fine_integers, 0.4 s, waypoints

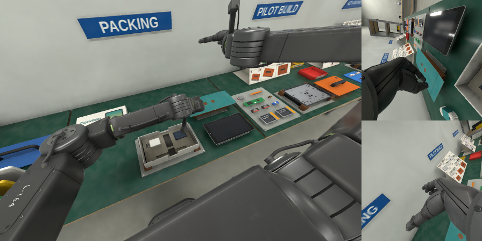R 521 -337 383, 92 28 -27, 29 -96 -2, 81, tips 13 -10 103, 18 89 104, 3 89 105, -11 90 102, -24 88 86. L 460 -254 119, 64 -9 -77, 12 99 -2, 0, tips 12 -31 104, 14 -47 105, 5 -37 62, -8 -34 56, -18 -33 50. Base. Camera 123 -34 525, 57 -27 -77, -42 -91 0
52080,-33716,38253,-23393,-3234,-17645,8060,1253,-1030,10331,1775,8898,10427,330,8947,10526,-1055,8990,10218,-2364,8785,8576,46013,-25381,11889,1326,24422,-757,0,1227,-3144,10444,1373,-4707,10509,540,-3662,6235,-808,-3375,5571,-1819,-3299,5040,0,0,0

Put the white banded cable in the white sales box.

51903,-33837,38308,-23380,-3243,-17654,8060,1253,-1026,10332,1776,8898,10428,330,8947,10526,-1056,8989,10218,-2364,8785,8576,45897,-25493,11947,1337,24423,-725,5,1240,-3141,10447,1291,-4743,10567,540,-3661,6243,-808,-3366,5590,-1807,-3301,5049,3580,-3994,-548
